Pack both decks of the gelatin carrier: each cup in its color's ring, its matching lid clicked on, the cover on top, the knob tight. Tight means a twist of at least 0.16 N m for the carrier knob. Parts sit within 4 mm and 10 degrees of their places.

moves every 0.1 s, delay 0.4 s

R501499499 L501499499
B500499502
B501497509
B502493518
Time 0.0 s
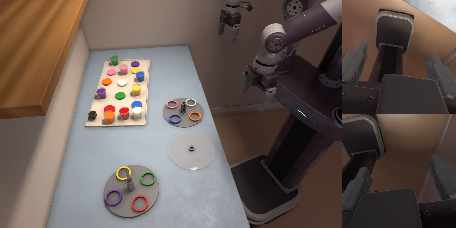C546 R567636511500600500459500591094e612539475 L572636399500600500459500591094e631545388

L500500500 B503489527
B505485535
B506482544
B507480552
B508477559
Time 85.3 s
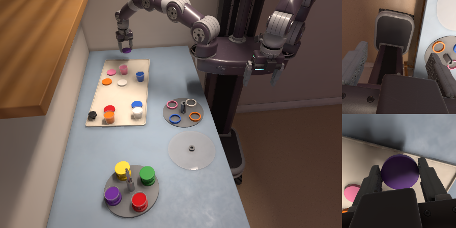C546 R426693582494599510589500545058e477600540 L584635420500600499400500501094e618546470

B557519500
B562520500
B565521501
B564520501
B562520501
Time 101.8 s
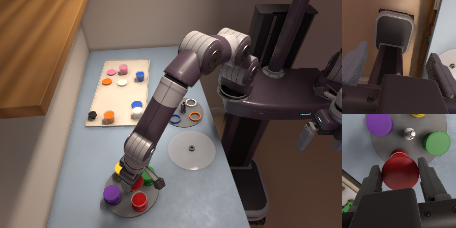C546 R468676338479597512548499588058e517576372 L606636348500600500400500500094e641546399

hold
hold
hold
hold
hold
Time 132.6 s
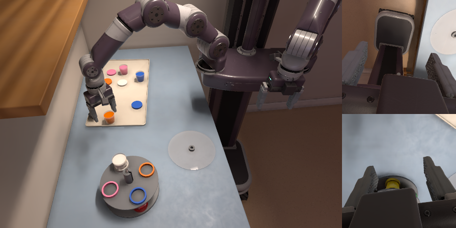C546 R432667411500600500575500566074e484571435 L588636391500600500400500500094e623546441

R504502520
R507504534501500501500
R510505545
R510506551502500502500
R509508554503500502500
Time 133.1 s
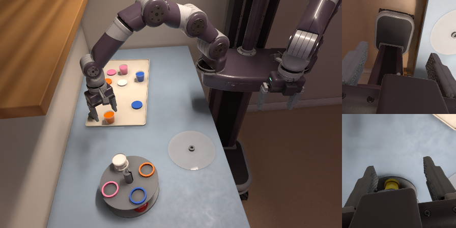C546 R432667414500600500575500566074e484570437 L588636390500600500400500500094e622546441

R509508555503500502500
R510508556503500502500
R511508557503500503500
R511508558504500503500
R511507558504500502500
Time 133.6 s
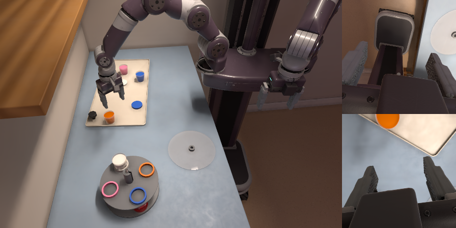C546 R437672443497600503575500566074e486565450 L588636390500600500400500500094e622546441

R511507558504500502500
R511507558504500502500
R510507557503500503500
R510508557503500503500
R509508558504500502500
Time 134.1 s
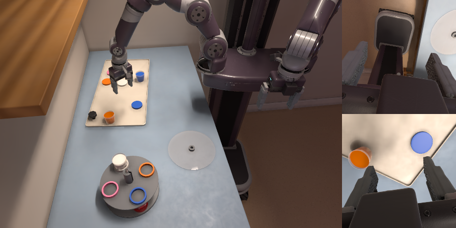C546 R442676470493599508575500567074e487563465 L588636391500600500400500500094e622546441

R509508558504500502500
R509508557504500503500
R510509556504500503500
R511511555504500502500
R510513550504500502500
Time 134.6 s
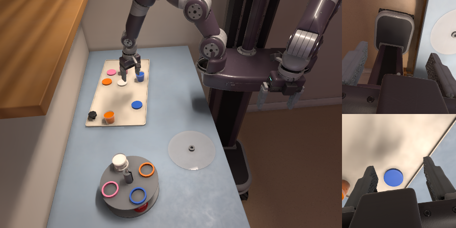C546 R447682503488599512574501567074e489565481 L588636391500600500400500500094e622546441

R508515543503500502500
R506515530
R503512517502501501500
R501507507
R501502502
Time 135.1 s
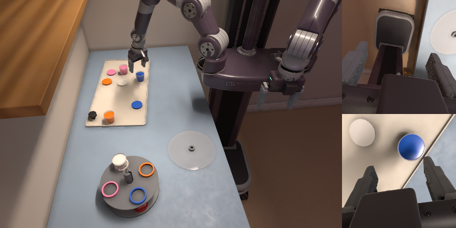C546 R452688526485597516574500567074e490572497 L588635391500600500400500500094e622546441

hold
hold
hold
hold
hold
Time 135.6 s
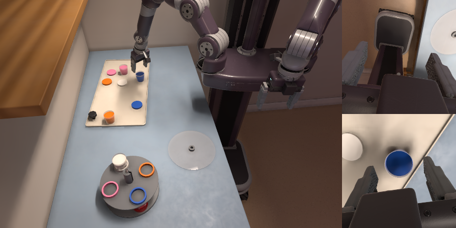C546 R453692531484597518575500566074e490576500 L588636391500600500400500500094e622546441

R501499498
hold
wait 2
R500510500
R500521499500499500500
R500525499
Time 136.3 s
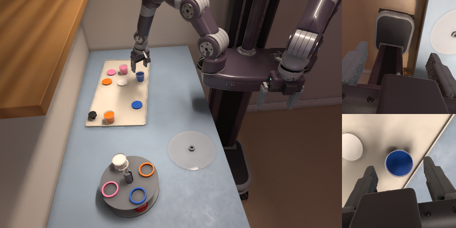C546 R453692530484597518575500566074e490576500 L588636391500600500400500500094e622546441

R500523499
R501515499
R501507499
hold
hold
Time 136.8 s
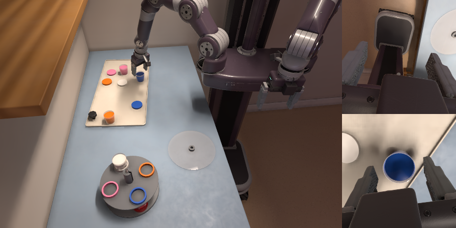C546 R452702530484597518574500567074e487584502 L588635391500600500400500500094e622546441

R501499500500500501469
hold
hold
hold
R501497499
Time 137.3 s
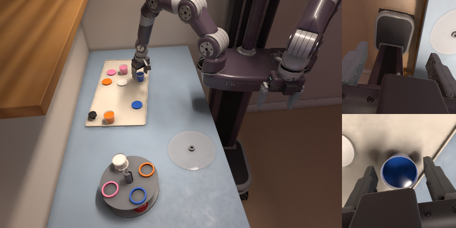C546 R452704530484597518574500567073e487586502 L588636391500600500400500500094e622546441

R501489499
R500479498
R497468491500497500500
R494462481500494499500
R489467467500490499500
R486476455500487500500
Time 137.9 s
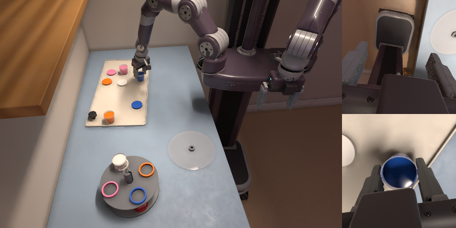C546 R452700530483597518574500567052e488582501 L588635391500600500400500500094e622546441

R485484448500485500500
R487488445499484500500
R489489443499485500500
R490489443499485500500
R491489443499485500500
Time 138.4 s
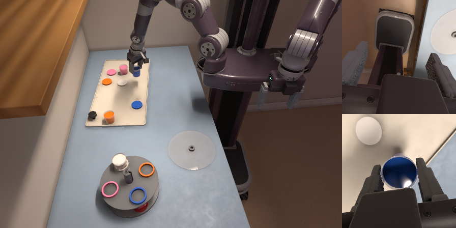C546 R446685513481597516560499580052e489569489 L588636391500600500400500500094e622546441

R491489444499485500500
R492489443499485500500
R494489442499484500500
R496488441499484500500
R498487441499485500500
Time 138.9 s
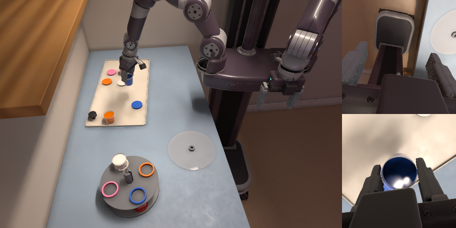C546 R440680487478597510539499592052e488564472 L588636391500600500400500500094e623546441

R499488442499485500500
R500489443499485500500
R502489443499485500500
R504489443499484500500
R506488443499484500500
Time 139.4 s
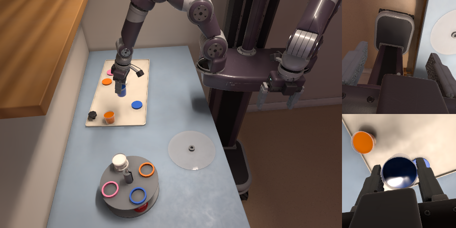C546 R437674457476597504513499599052e490560457 L588636391500600500400500500094e623546441

R507488444499485500500
R508488444499485500500
R510489443499485500500
R510488443499485500500
R512488445499485500500
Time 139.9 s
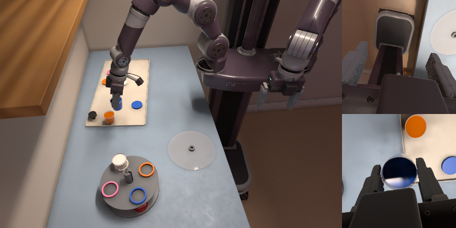C546 R439668425476597497483499599052e494559444 L588636390500600500400500500094e622546441

R514490445499484500500
R517491445499484500500
R519490446499485500500
R520489447499485500500
R521489448500485499500
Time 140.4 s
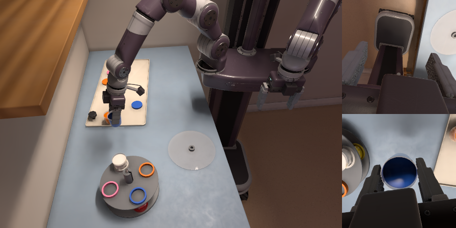C546 R444662396478597490458499591052e499560431 L588636390500600500400500500094e622546441

R521489448500485500500
R522489448499485500500
R524488448499485500500
R526491449499484500500
R527499452499484500500
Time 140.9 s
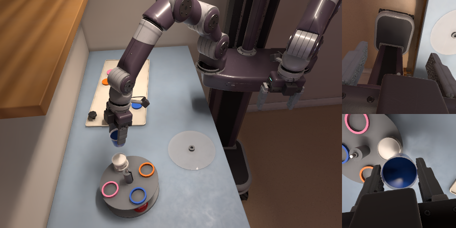C546 R454658368481597485435499576052e504563419 L588636390500600500400500500094e623546441

R525514457499485500500
R521529465499485500500
R514538478499486500500
R507538490499488500500
R503530498499492500500
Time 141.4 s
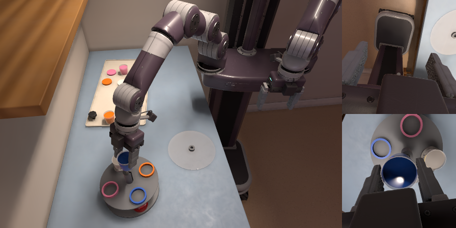C546 R465656344486597481418499557052e508572407 L588636390500600500400500500094e623546441

R502521501499496500500
R502511502
R501503501
hold
hold
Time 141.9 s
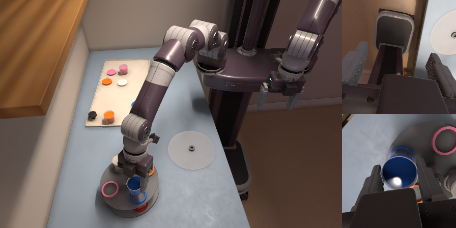C546 R470674336490597478408500540052e506584401 L588636390500600500400500500094e623546441

hold
hold
R501498502
R501498503
hold
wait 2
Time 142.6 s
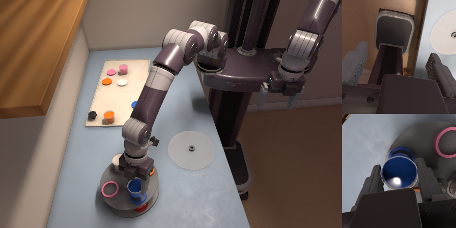C546 R470675336490597478408500540052e506584401 L588636390500600500400500500094e623546441

R501506500
R500513500500499500500
R500515501
R500512501
R501508502
R502505502
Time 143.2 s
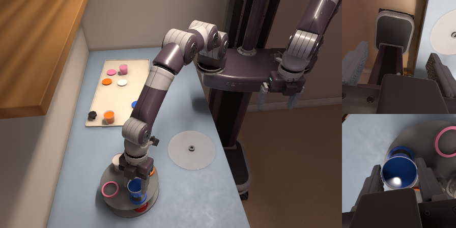C546 R470678336491597478408500539052e506586400 L588636390500600500400500500094e623546441

hold
R501500501
hold
hold
R501501501
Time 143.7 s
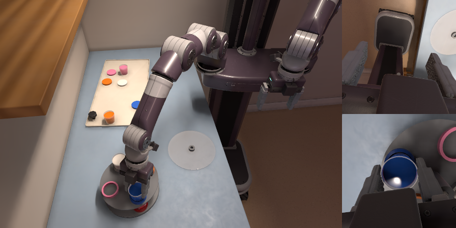C546 R470683336491597478408500539052e505589399 L588636390500600500400500500094e623546441

R502504501
R502504501
R501501501500500500522
hold
hold
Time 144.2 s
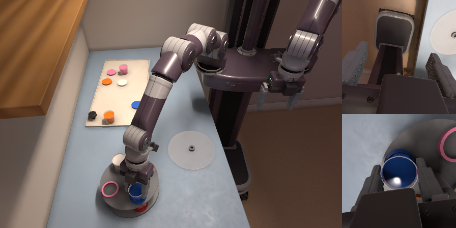C546 R470685336491597478408500539052e505590399 L588636390500600500400500500094e623546441

R501499501
R501498501
R501491501
R501481502
R499468506
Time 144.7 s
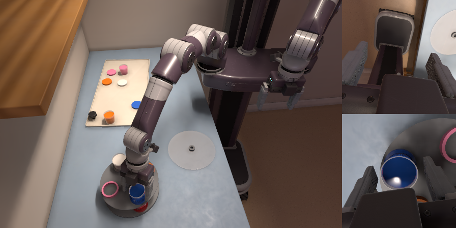C546 R470685336491597478408500539074e505590399 L588636390500600500400500500094e623546441

R496460512501500500500
R489465527502500499500
R483478542503500499500
R479493551503500499500
R478503553504500498500
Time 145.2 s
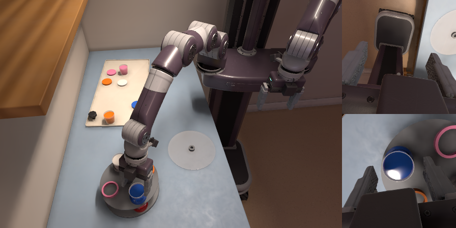C546 R469674338491597478408500539074e505582402 L588636390500600500400500500094e623546441

R478508554504500498500
R479509553504501499500e482491520 Le500501500
R479510554504501499500
R479510554504500499500
R478510553503500499500
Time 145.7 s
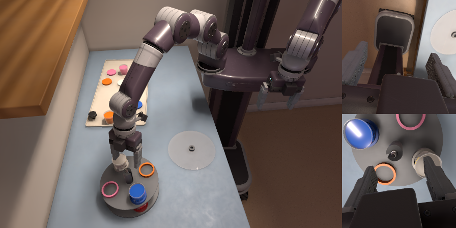C546 R457671366494598483408501539074e499572414 L588636390500600500400500500094e622546441

R478510552503500499500
R479510552504500499500
R480510552504500499500
R480510552504500499500
R478511553504500499500
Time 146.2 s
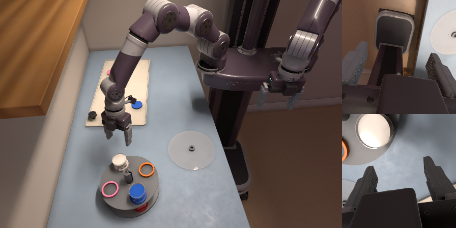C546 R446676390495599488408501539074e490571426 L588636390500600500400500500094e622546441

R477510553504500499500
R477510554
R478510554503501500500
R479511553504500499500
R481513547504500499500
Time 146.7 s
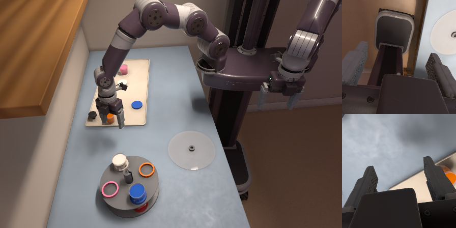C546 R435682417498600494408501539074e481574438 L588636390500600500400500500094e623546441

R484515539503500500500
R489515526
R494513514502500500500
R498508506
hold
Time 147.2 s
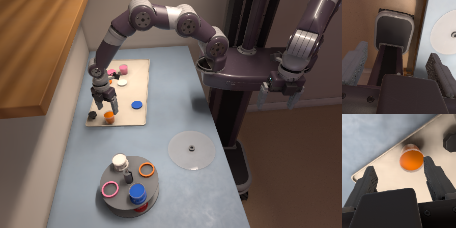C546 R424690443500600499408501539074e473582451 L588636391500600500400500500094e623546441

hold
hold
hold
R500499500
R500499499
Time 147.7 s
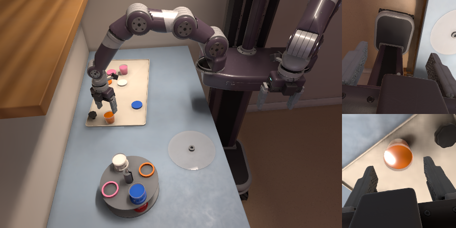C546 R422693445500600500408500539074e471586452 L588636391500600500400500500094e623546441

R501499499
hold
hold
hold
R501509501
R501520500
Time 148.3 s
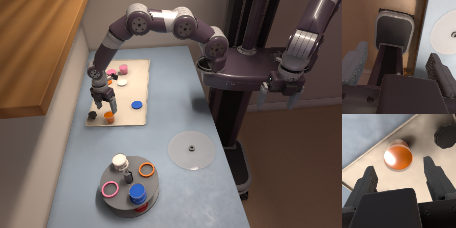C546 R422693445500600500408500539074e471586452 L588636391500600500400500500094e623546441

R502524500
R501521500
R502514500
R501506500
R501501501
hold
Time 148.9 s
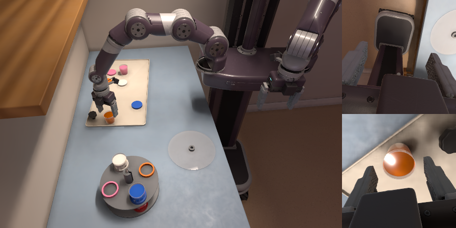C546 R422701445501600500408500539074e469593452 L588636391500600500400500500094e623546441

hold
R501499500500500501469
hold
hold
hold
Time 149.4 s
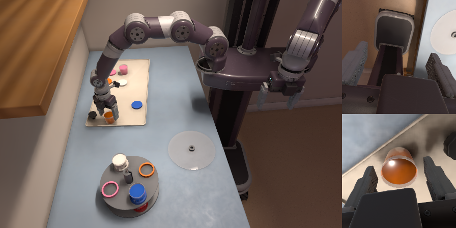C546 R422704445500600500408500539074e468594452 L588636391500600500400500500094e623546441

R501497500
R502491499
R504484495
R511479484
R519478472
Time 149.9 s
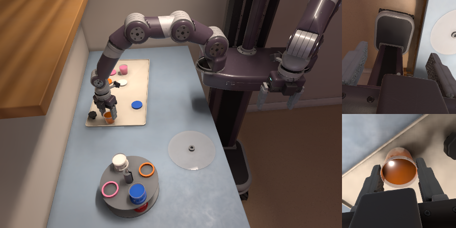C546 R422703444500600500408500539053e468594452 L588636391500600500400500500094e623546441

R526479462
R529481458
R530483456499500499500
R530484456
R530485455
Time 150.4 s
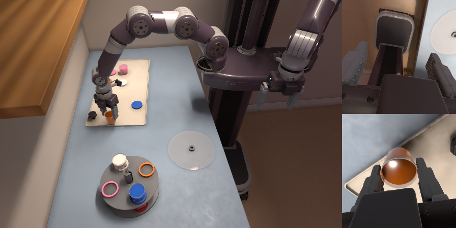C546 R429694434499600500408499539053e474584445 L588636391500600500400500500094e623546441

R530486456
R530485456
R531484457
R531483457
R531484456
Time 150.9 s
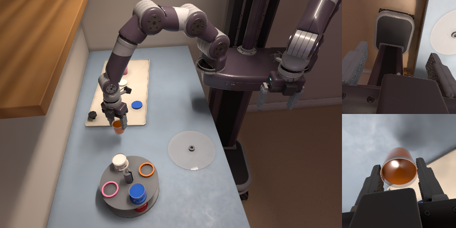C546 R444687410499600500408499539053e484575431 L588636390500600500400500500094e622546441

R531484456
R531484456
R531485455
R530487456
R527492460
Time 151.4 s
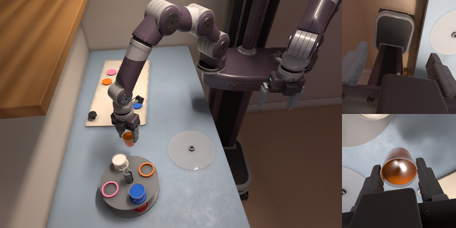C546 R462678385499600500408499539053e496571420 L588636390500600500400500500094e622546441

R522496466
R515503477
R509506487
hold
R501500499
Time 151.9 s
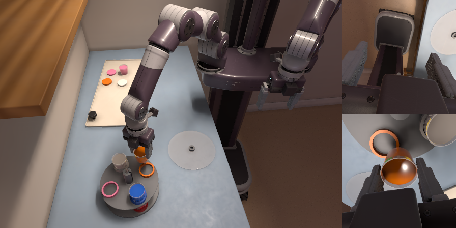C546 R475674365500600500408500539053e505572410 L588636390500600500400500500094e622546441

R501499501
hold
R501500501
R501505501
R501511501
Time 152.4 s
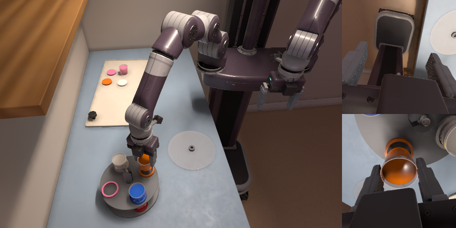C546 R476676362500600500408500539053e506574407 L588636390500600500400500500094e623546441

R501513501
R501511501
R501508501
R501504501
R501501501
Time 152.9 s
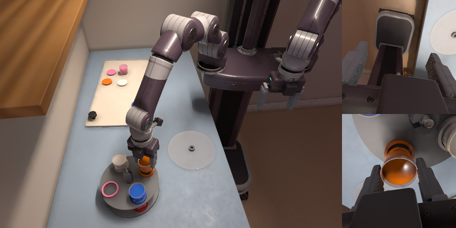C546 R476681362500600500408500539053e505577406 L588636390500600500400500500094e623546441

hold
hold
hold
R501502501
R501505501
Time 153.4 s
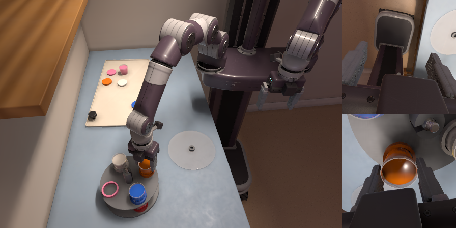C546 R476683362500600500408500539053e504579405 L588636390500600500400500500094e623546441

R501504501
R501501501500500500521
hold
hold
hold
R501497501
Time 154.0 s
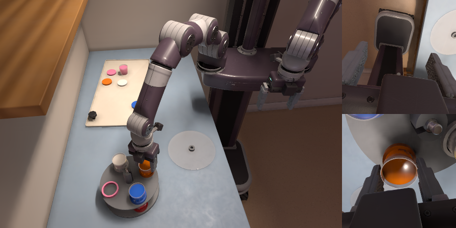C546 R476685362500600500408500539067e504580405 L588636390500600500400500500094e623546441

R501488501
R500479503500501500500
R496474517500503500500
R492475534499506501500
R488484548499510501500
R485495555499513501500
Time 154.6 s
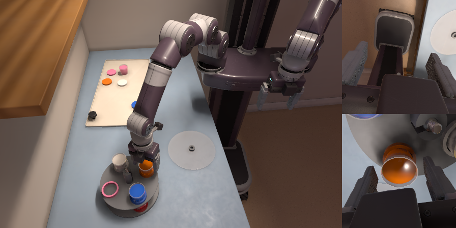C546 R476683362500600500408500539074e505577406 L588636390500600500400500500094e623546441

R484502557499514501500
R485504556499514501500
R486503556499514501500
R486502557499514501500
R486502557499514502500
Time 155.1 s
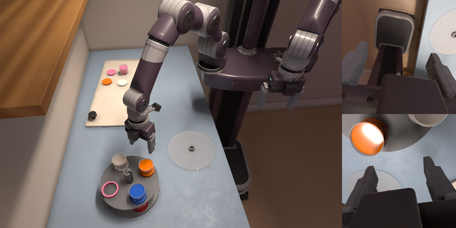C546 R470675383498600497416500553074e502565420 L588636391500600500400500500094e622546441

R485502557499514502500
R485502557499514502500
R484503558500514502500
R484504558500514502500
R484504558500514502500
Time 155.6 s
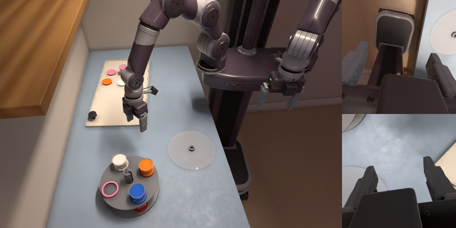C546 R462677412495600495432501573074e496561437 L588636390500600500400500500094e622546441

R484503558500514502500
R485502558500514503500
R487503559500514503500
R487503559501514502500
R486503559501514502500
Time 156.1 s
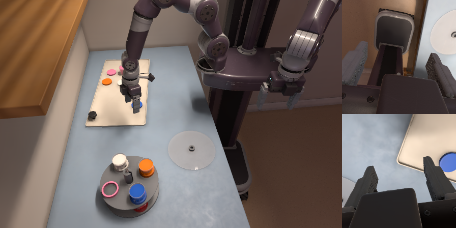C546 R453679441491599494452501588074e491561454 L588636390500600500400500500094e622546441

R485503558501514503500
R485503558501514503500
R484503558501514502500
R484503558501515502500
R486504558501515503500
